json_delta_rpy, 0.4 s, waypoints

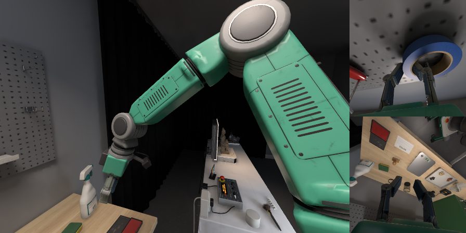R 492 -165 382, 22 26 -94, -76 64 0, 30. L 743 603 785, 83 44 35, -47 88 0, 18. Base. Head -45 7. Camera 111 -63 660, 70 -70 -13, -71 -70 0

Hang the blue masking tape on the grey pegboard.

{"right": {"position": {"x": -0.5, "y": -0.3, "z": 0.2}}, "left": {"position": {"x": -0.1, "y": -0.4, "z": -10.1}, "rotation": {"roll": -0.2, "pitch": 0.4, "yaw": 0.0}, "grip": 0.00}, "base": {"forward": 0.0, "left": -0.2, "turn_left": 0.0}}
